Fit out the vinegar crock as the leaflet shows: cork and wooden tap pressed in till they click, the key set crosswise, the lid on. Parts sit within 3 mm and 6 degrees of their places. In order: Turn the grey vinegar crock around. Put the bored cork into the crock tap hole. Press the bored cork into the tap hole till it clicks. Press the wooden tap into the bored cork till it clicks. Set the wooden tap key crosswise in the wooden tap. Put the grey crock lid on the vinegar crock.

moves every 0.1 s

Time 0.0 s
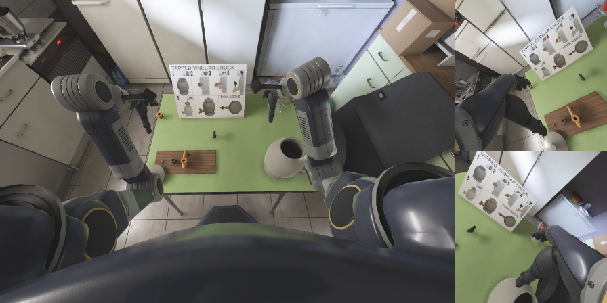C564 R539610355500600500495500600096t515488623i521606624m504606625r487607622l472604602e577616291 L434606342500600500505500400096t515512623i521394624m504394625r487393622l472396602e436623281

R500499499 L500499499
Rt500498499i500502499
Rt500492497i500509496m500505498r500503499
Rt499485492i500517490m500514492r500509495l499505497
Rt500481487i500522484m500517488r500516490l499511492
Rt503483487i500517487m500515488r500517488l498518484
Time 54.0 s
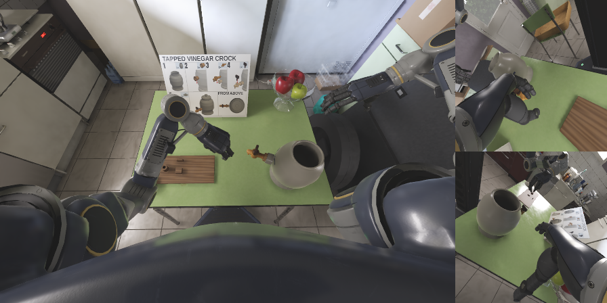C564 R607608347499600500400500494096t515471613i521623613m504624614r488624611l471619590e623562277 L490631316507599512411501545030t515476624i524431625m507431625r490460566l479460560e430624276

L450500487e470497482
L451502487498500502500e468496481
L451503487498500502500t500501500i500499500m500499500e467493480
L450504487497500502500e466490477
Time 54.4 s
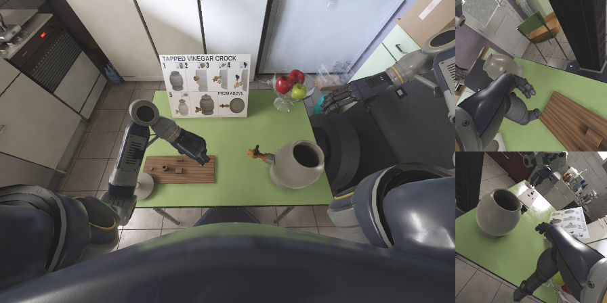C564 R607609347499600500400500494096t515471613i521623613m504624614r488624611l471619590e623562277 L469632311506599509411501546031t514476624i524430625m507430625r490460566l479460560e417622267

L449507487t501502500i500498500m500498500e464486475
L449510487498500502500e463483473
L451512487498500502500t500503500i500497500m500497500e463479472
L452513486497500501500t500502500i500498500e464474471
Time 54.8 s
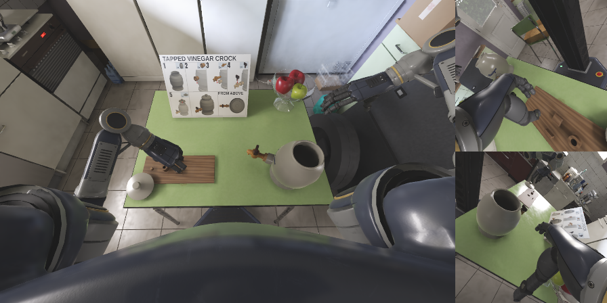C564 R607608347500600500400500494096t515471613i521623613m504624614r488624611l471619590e623562277 L448636306503600506411500545036t515479624i524427625m507427625r490460566l479460560e401615255

L451514486497500501500t500503500i500497500m500497500e465470472
L451515487e467466474
L452516488498500501500t500503500i500497500m500497500e470463478
L452517488498500502500e473460483
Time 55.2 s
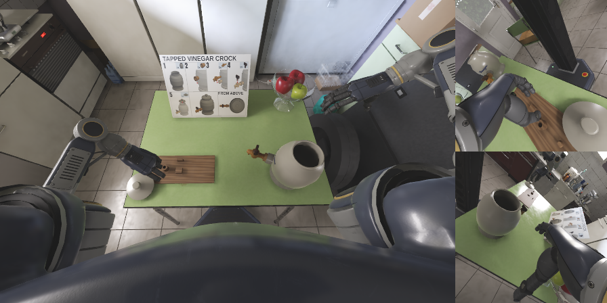C564 R607608347500600500400500494096t515471613i521623613m504624614r488624611l471619590e623562278 L426643301502600503411501545042t515481624i524424625m507424625r490460566l479460560e387601243

L452517489t500503500i500497500m500497500e477461487
L454516490499500501500e486474491
L458515491498500501500t500503500e495489494
L467512492e499496497
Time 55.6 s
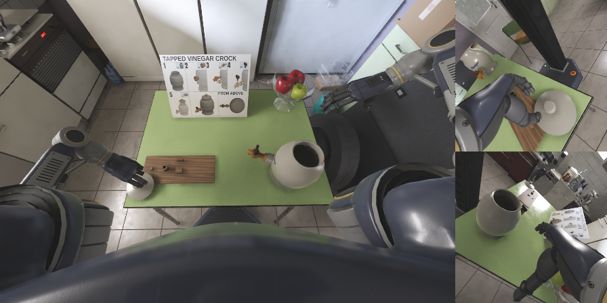C564 R607608347500600500400500494096t515471613i521623613m504624614r488624611l471619590e623562278 L407651297501600501411500545047t515484624i524422625m507422625r490460566l479460560e381590238

L477508493499500501500t500501500e499497498
L489504496
hold
hold
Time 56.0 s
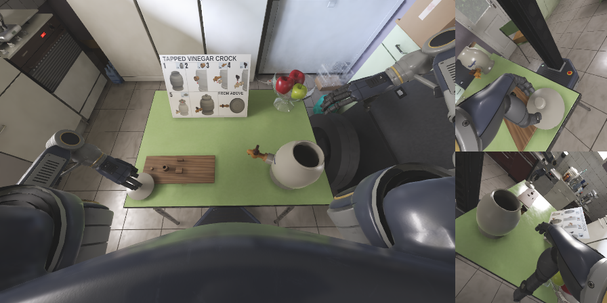C564 R607608347500600500400500494096t515471613i521623613m504624614r488624611l471619590e623562278 L403652295500600500411500545048t515485624i524422625m507422625r490460566l479460560e381589237

hold
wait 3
L501500499
hold
hold
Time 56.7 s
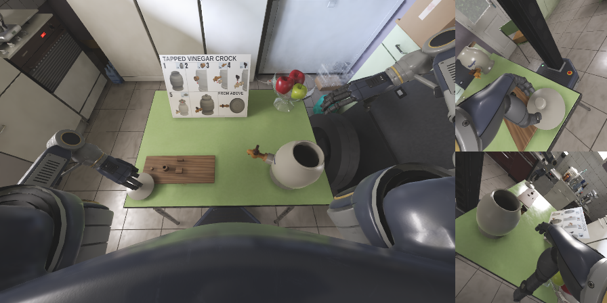C564 R607608347500600500400500494096t515471613i521623613m504624614r488624611l471619590e623562278 L403652295500600500411500545048t515485624i524422625m507422625r490460566l479460560e381589237

hold
L500511500
L501522500t500495500i500504500m500504500
L501523499t500488500i500512500m500512500
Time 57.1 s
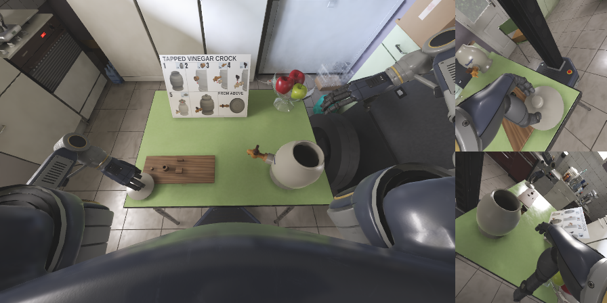C564 R607608347500600500400500494096t515471613i521623613m504624614r488624611l471619590e623562278 L403658296500600500411500545044t515483624i524424625m507424625r490460566l479460560e382591238

L500519498t500488500
L500511498t500489500i500511500m500511500
Lt500500499i500499499m500498499
Lt501496498i499501499m499499499r500500498l500500498
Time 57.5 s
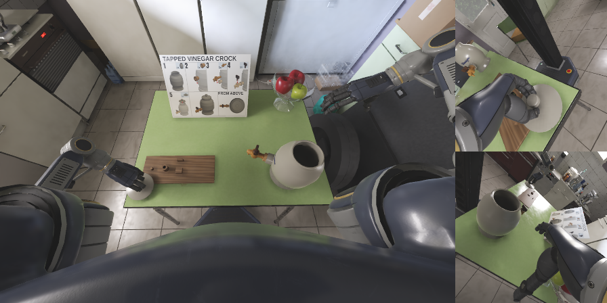C564 R607609347500600500400500494096t515471613i521623613m504624614r488624611l471619590e623562278 L403662295500600500411500545027t515474624i524431625m507433625r490460566l479460560e383593238

Lt502490496i499504498m499501498r500500497
Lt502489497l500500497
Lt501488497i499509498m500507498r500500497
Li499510498r500500497l501500498
Lt500494499i499508499m500503500l501500498
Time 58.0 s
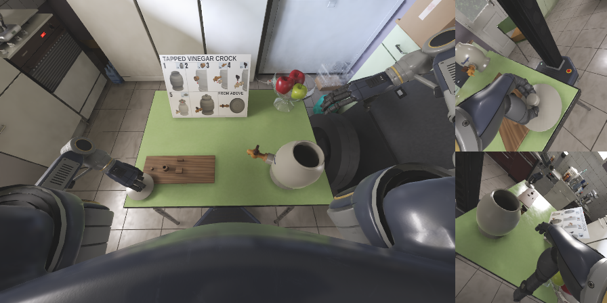C564 R607608347500600500400500494096t515471613i521623613m504624614r488624611l471619590e623562278 L403663295500600500411500545022t515471623i524431625m506435624r491460562l479460556e383593238

L500498500i499506499r500500497l500500498
L500495500l500500498
L500485499t501491498i499507498m500503499r499500497l500500498
L500476499e494489498
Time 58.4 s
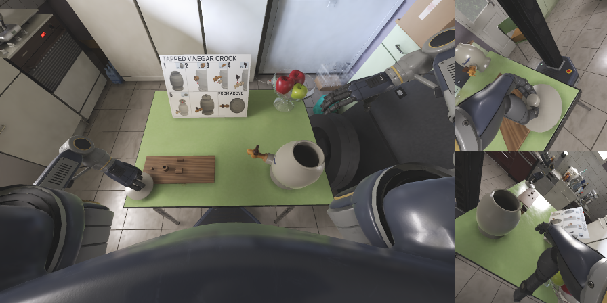C564 R607608347500600500400500494096t515471613i521623613m504624614r488624611l471619590e623562277 L404660295500600500411500545023t514472623i524432625m506435624r491460559l479460554e383593237

L500474499i499507499r500499498l500499498
L500478499t502489498i499508499m500504499
L500487499t502487497i499509498
Lt502485496m500505498r499499499l500499499
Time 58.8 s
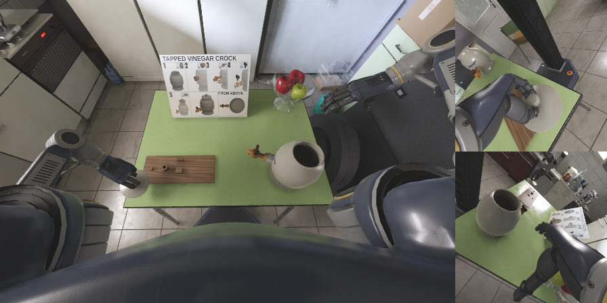C564 R607608347500600500400500494096t515471613i521623613m504624614r488624611l471619590e623562278 L403651296500600500411500545022t515471624i524432626m506435625r491459557l479459552e381589237

hold
Lt502484496i498511497m500506498r499499499
L503498499r500498499
L512493500
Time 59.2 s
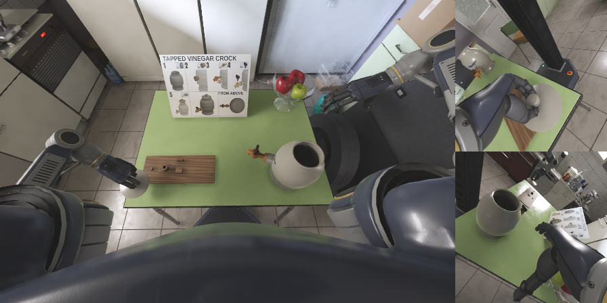C564 R607608347500600500400500494096t515471613i521623613m504624614r488624611l471619590e623562278 L404651295500600500411500545022t515471624i524432625m506436624r490458556l478459551e381589237

L524488501
L535482503e500501506
L543479503499500499500e499501510
L546477503e499502514
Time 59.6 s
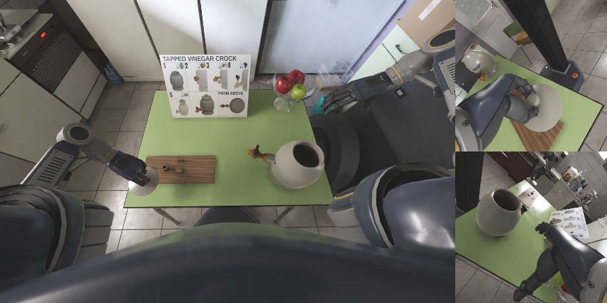C564 R607608347500600500400500494096t515471613i521623613m504624614r488624611l471619590e623562278 L418644297500600500411500545021t515471624i524432625m506436624r490457556l478459551e381590239

L546476503500500498500e500503517
L545474504
L545475504500500499500
L546476504
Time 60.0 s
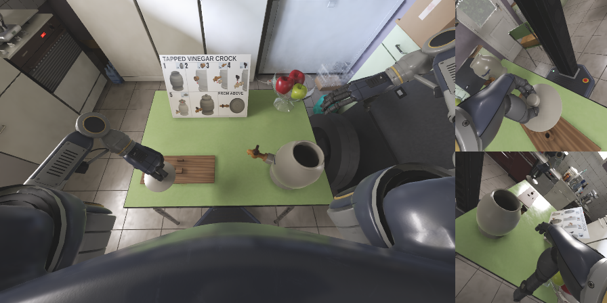C564 R607609347500600500400500494096t515471613i521623613m504624614r488624611l471619590e623562278 L438634299501600499411502545021t515471624i524432625m506436624r490457556l478459551e381591248

L546477504499500498500e502501535
L546477504e504499539
L545478504500500498500e507499541
L545479504e510498543
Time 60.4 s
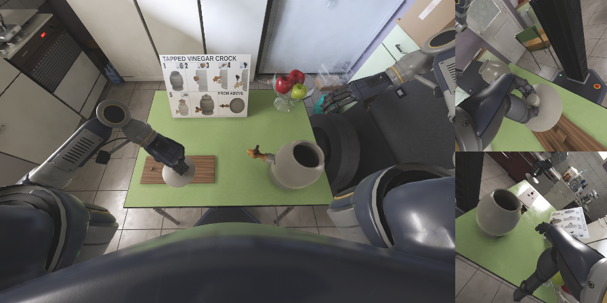C564 R607609347500600500400500494096t515471613i521623613m504624614r488624611l471619590e623562277 L459624301503600498411504546021t515471624i524432625m506436624r490457556l478459551e383591265

L546479504e514496546
L548481504500500498500e518495547
L549483503e523495547
L549484504e527494547
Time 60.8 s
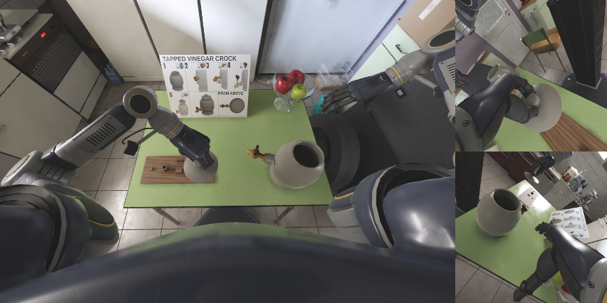C564 R607609347500600500400500494096t515471613i521623613m504624614r488624611l471619590e623562277 L480616302504600498411505546021t515471624i524432625m506436624r490457556l478459551e391589286

L548485505500499498500e530491544
L548486505e533490540
L548487504500500498500e537490537
L548488504e539490534
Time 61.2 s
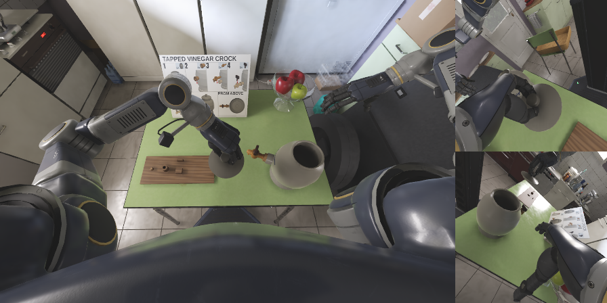C564 R607609347500600500400500494096t515471613i521623613m504624614r488624611l471619590e623562277 L502611304506600497411507546021t515471624i524432625m506436624r490457556l478459551e406585304

L548489505e541488531
L549491506500500498500e543489526
L549492507e544491521
L549493507e545491518
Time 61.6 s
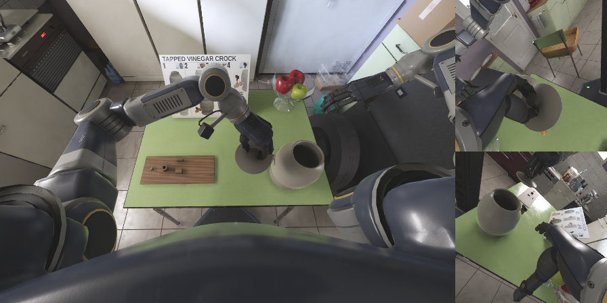C564 R607609347500600500400500494096t515471613i521623613m504624614r488624611l471619590e623562277 L524607307507600496412508546021t515471624i524432625m506436624r490457556l478459551e425580316

L548493506500499498500e545490514
L548493505e544490510
L547493505e545489507
L548493505501500498500e546489504
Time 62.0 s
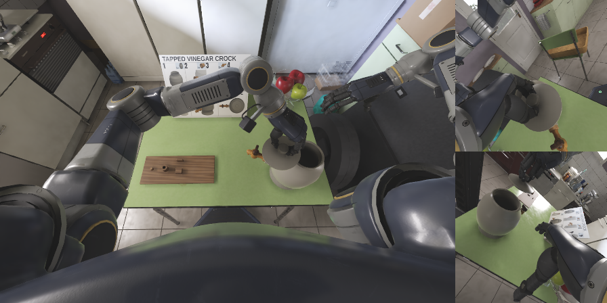C564 R607609347500600500400500494096t515471613i521623613m504624614r488624611l471619590e623562277 L546604309508600495411510545021t515471624i524432625m506436624r490457556l478459551e445575321

L548493505e546490500
L547495505500500498500e545492496
L542499504e542492494
L527508503
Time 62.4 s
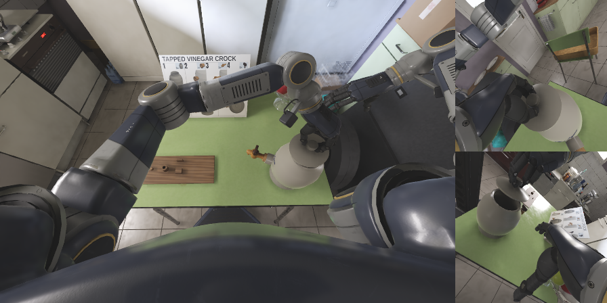C564 R606609347500600500400500494096t515471613i521623613m504624614r488624611l471619590e622562277 L567603310510599495412511546021t514471624i524433625m506436624r490457556l478459551e465571319

L511515502
L501512502
hold
hold
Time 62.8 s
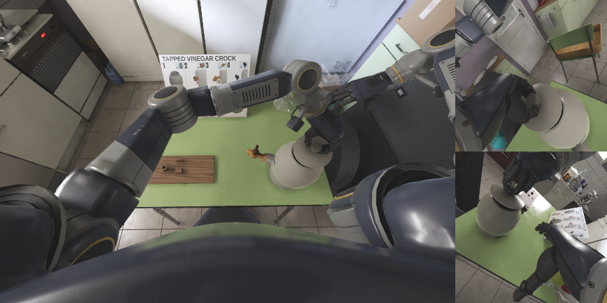C564 R606608347500600500400500494096t515471613i521623613m504624614r488624611l471619590e623562277 L570607311510599495412512546021t514471624i524433625m506436624r490457556l478459551e468573318

hold
hold
hold
L498498499
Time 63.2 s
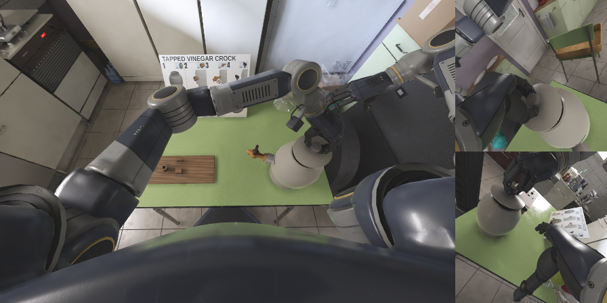C564 R606609347500600500400500494096t515471613i521623613m504624614r488624611l471619590e622562277 L570607311510599495412511546021t514471624i524433625m506436624r490457556l478459551e467573318

L497498499
hold
L498498498
L499498498
hold
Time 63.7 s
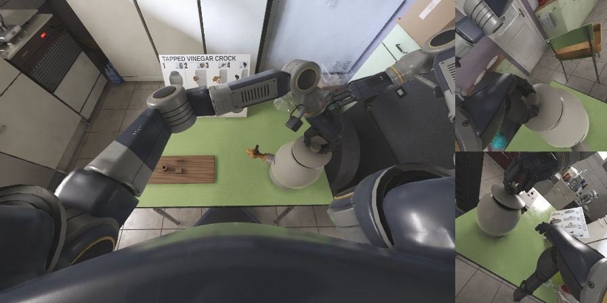C564 R606609347500600500400500494096t515471613i521623613m504624614r488624611l471619590e622562277 L570607311511599495412511546021t514471624i524433625m506436624r490457556l478459551e467573318

L499499498501500501500
L499501497503500503500
L499503496503500503500
L499503497
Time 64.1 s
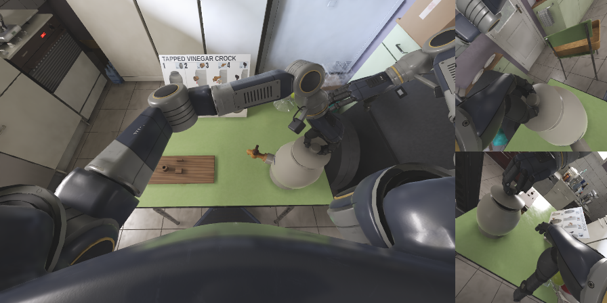C564 R606609347500600500400500494096t515471613i521623613m504624614r488624611l471619590e622562277 L570608311507600498411507546021t514470624i524433625m506436624r490457556l478459551e468572318

L497503497
L496502497
L496501498500499501500
L497500499500499503500
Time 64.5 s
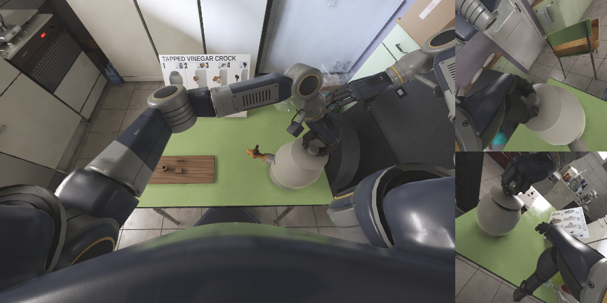C564 R606609347500600500400500494096t515471613i521623613m504624614r488624611l471619590e623562277 L569610310506600498411507545021t514470624i524433625m506436624r490457556l478459551e468572318

L498501499499500505500
L500503499498500506500
L501503499498500505500
L501501499t504485495
